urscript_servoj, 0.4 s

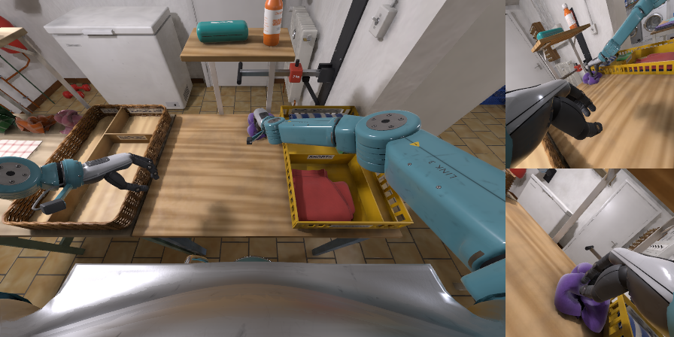R joints 79 7 -113 56 9 -35 100, 677 -22 65, 39 8 -92, 89 20 40, 4, tips 15 38 124, 21 56 126, 4 56 125. L joints 67 97 -91 125 123 -20 -33, 353 295 162, -2 -40 -92, -84 50 -20, 25, tips 15 -27 124, 21 -67 126, 4 -67 126. Torso joints 340. Base. Head 0 57. Camera 126 0 582, 54 0 -84, 0 -100 0
servoj([1.3753, 0.1177, -1.9676, 0.9769, 0.1580, -0.6106, 1.7465]) # right
rq_move(245) # right
set_thumb([0.015, 0.038, 0.124]) # right
set_index([0.021, 0.056, 0.126]) # right
set_middle([0.004, 0.056, 0.125]) # right
servoj([1.1758, 1.6843, -1.5900, 2.1830, 2.1522, -0.3548, -0.5760]) # left
rq_move(190) # left
set_thumb([0.015, -0.027, 0.124]) # left
set_index([0.021, -0.067, 0.126]) # left
set_middle([0.004, -0.067, 0.126]) # left
set_torso([0.340])
set_base([0.000, 0.000, 0.0000])
set_head([0.0008, 1.0002])

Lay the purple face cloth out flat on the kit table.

servoj([1.3724, 0.0520, -2.0016, 0.8112, 0.2717, -0.4548, 1.6513]) # right
rq_move(201) # right
set_thumb([0.015, 0.027, 0.125]) # right
set_index([0.021, 0.066, 0.125]) # right
set_middle([0.004, 0.066, 0.125]) # right
servoj([1.1761, 1.6842, -1.5904, 2.1826, 2.1541, -0.3549, -0.5777]) # left
set_thumb([0.015, -0.028, 0.124]) # left
set_middle([0.004, -0.066, 0.125]) # left
